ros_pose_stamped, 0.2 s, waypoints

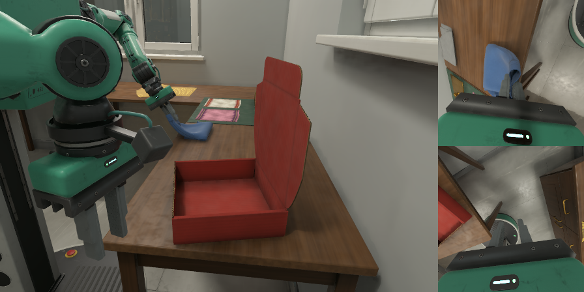R 419 -449 170, 0 0 -100, -34 -94 0, 30. L 364 359 73, 52 -5 -85, -85 8 -52, 7. Base. Camera 554 -714 404, 0 92 -39, 100 1 2
right_pose: {position: {x: 0.4190, y: -0.4486, z: 0.1704}, orientation: {x: -0.985, y: 0.173, z: -0.002, w: 0.001}}
right_gripper: {position: 0.0303}
left_pose: {position: {x: 0.3638, y: 0.3594, z: 0.0725}, orientation: {x: -0.647, y: 0.712, z: -0.201, w: 0.183}}
left_gripper: {position: 0.0069}
base: {forward: 0.0000, left: 0.0000, turn_left: 0.000}

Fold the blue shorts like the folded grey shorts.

right_pose: {position: {x: 0.4190, y: -0.4486, z: 0.1704}, orientation: {x: -0.985, y: 0.173, z: -0.002, w: 0.002}}
left_pose: {position: {x: 0.3808, y: 0.3579, z: 0.0947}, orientation: {x: -0.641, y: 0.711, z: -0.215, w: 0.194}}
left_gripper: {position: 0.0079}
base: {forward: 0.0000, left: -0.0002, turn_left: 0.000}
